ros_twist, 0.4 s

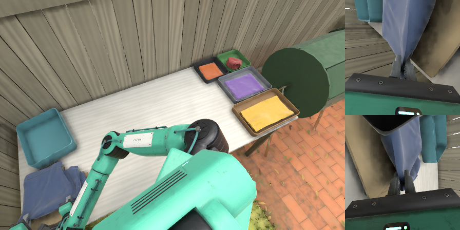R 574 72 92, 69 -40 -60, 45 -41 80, 10. L 700 211 91, 69 -40 -60, -45 41 -79, 8. Base. Camera 89 -1 1067, 20 -49 -85, -92 -40 2

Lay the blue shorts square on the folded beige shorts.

right_twist: {linear: {x: -0.041, y: 0.039, z: -0.055}, angular: {x: -0.09, y: -0.09, z: 0.00}}
right_gripper: {position: 0.005}
left_twist: {linear: {x: -0.038, y: 0.039, z: -0.054}, angular: {x: -0.08, y: -0.10, z: 0.00}}
left_gripper: {position: 0.005}
cmd_vel: {linear: {x: 0.000, y: 0.000}, angular: {z: 0.000}}
